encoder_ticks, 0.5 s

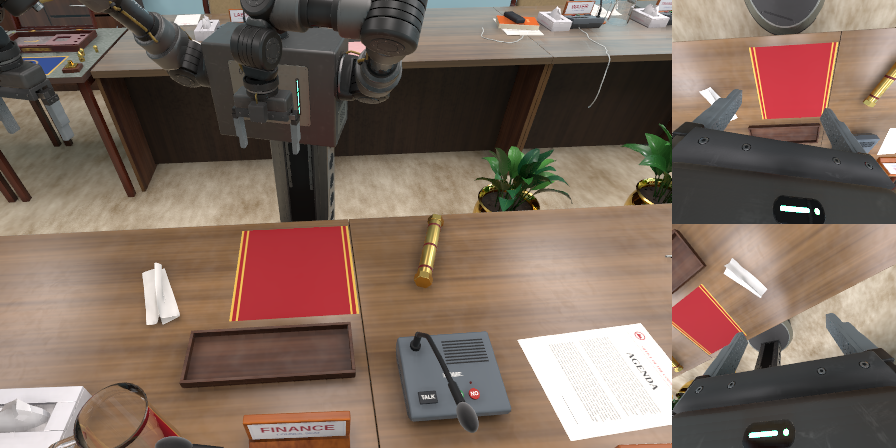R joints 145 14 -145 69 -84 61 121, 555 -306 1167, 0 0 -100, 0 -100 0, 110. L joints 129 15 -85 118 -84 40 -163, 379 82 1077, 0 0 -100, 0 100 0, 110. Torso joints 624. Base. Camera 1106 393 1557, -72 -16 -68, -21 98 0
3701,2208,393,2838,1094,2738,3423,110,3513,2220,1079,3392,1096,2502,194,110,624,0,0,2048

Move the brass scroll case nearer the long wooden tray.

3702,2211,395,2842,1094,2735,3425,110,3514,2218,1079,3390,1095,2502,193,110,624,14,1,2174
